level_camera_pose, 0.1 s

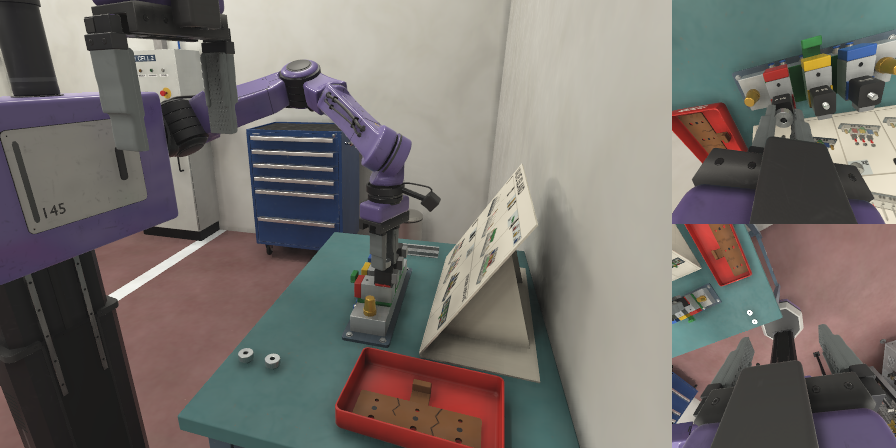R -139 43 370, 0 100 0, -47 0 -88, 94. L 87 341 709, 0 100 0, 67 0 74, 25. Base. Camera 468, -1 35 94, 100 2 0
R465511342500600500453500412094 L522585427500600500567500574025 B500500500

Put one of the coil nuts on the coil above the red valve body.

L522586427500600500573500568019
